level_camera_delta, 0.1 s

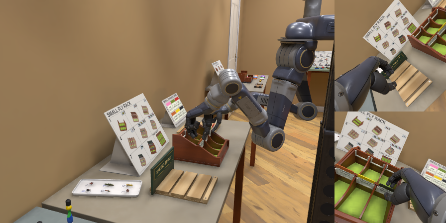R 215 471 1387, -28 94 -19, -91 -19 38, 20, tips 15 29 125, 24 64 125, 6 65 125, -10 41 63, -21 39 58. L 114 357 980, 0 100 0, 81 0 -59, 24, tips 15 -27 124, 23 -66 126, 7 -66 125, -10 -40 66, -22 -39 59. Base. Camera 576, 0 26 96, 100 0 0

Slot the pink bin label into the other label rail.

R500499500t500500500i500500500m500499500r500500502l500500500 L500500500500500500501t500501500i499499500r500500499l500500500
